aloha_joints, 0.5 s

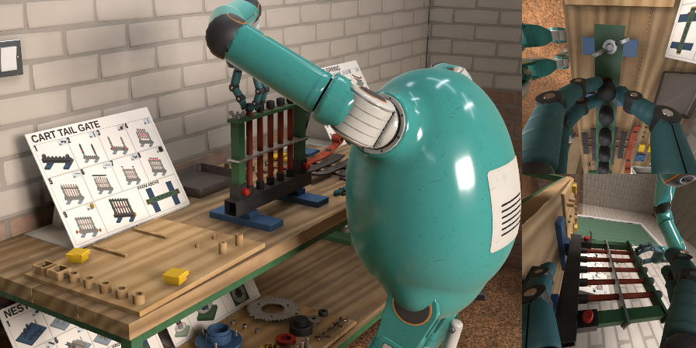R joints 68 79 -124 115 46 71 -10, 287 -174 963, 23 95 21, -24 -16 96, 126, tips 0 -75 146, 12 74 147, -12 74 147. L joints 120 48 -83 88 -61 94 66, 438 67 1162, -1 -1 -100, 100 2 -1, 12, tips 0 15 145, 12 -15 146, -12 -14 146. Torso joints 488. Base. Camera -721 1568 1523, 58 -77 -28, -80 -60 -1
[2.092, 0.846, -1.448, 1.533, -1.066, 1.634, 1.153, 0.10, 0.000, 0.015, 0.145, 0.012, -0.015, 0.146, -0.012, -0.014, 0.146, 1.190, 1.379, -2.172, 2.007, 0.796, 1.236, -0.176, 1.00, 0.000, -0.075, 0.146, 0.012, 0.074, 0.147, -0.012, 0.074, 0.147, 0.488, 0.000, 0.000, 0.000]

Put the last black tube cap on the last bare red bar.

[2.087, 0.846, -1.450, 1.540, -1.070, 1.627, 1.156, 0.00, 0.000, -0.002, 0.137, 0.012, 0.000, 0.140, -0.012, -0.001, 0.141, 1.190, 1.379, -2.172, 2.006, 0.796, 1.236, -0.176, 1.00, 0.000, -0.075, 0.146, 0.012, 0.074, 0.147, -0.012, 0.074, 0.147, 0.488, 0.000, 0.000, 0.000]
